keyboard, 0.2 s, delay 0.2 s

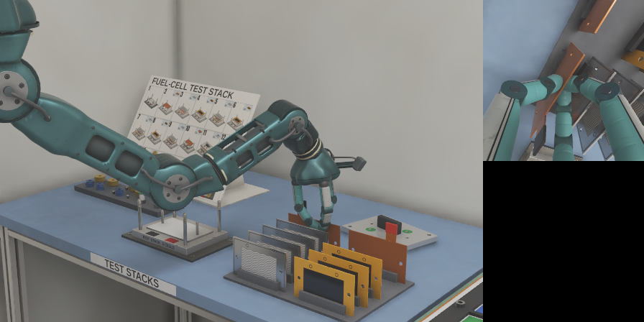R 162 565 1507, 13 99 -9, -65 2 -76, 0, tips 0 -9 152, 5 3 151, -5 3 152. Base. Camera 641, 0 27 96, 100 0 0

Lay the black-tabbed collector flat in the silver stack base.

> a19 r24 w7 i3 q4 l5 z37
